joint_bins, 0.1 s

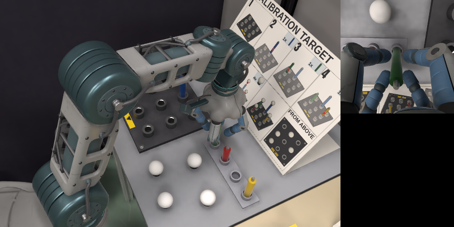R joints 84 -32 16 99 0 65 -35, 310 -470 85, 0 0 -100, 95 -31 0, 34, tips 0 -27 157, 26 0 157, 0 26 156, -26 0 156. Torso joints 533. Base. Camera -207 -368 823, 60 2 -80, 3 -100 -1

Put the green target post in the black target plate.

128 128 128 128 128 128 128 43 128 126 130 132 128 132 128 133 131 123 128 131 128 128 128 128
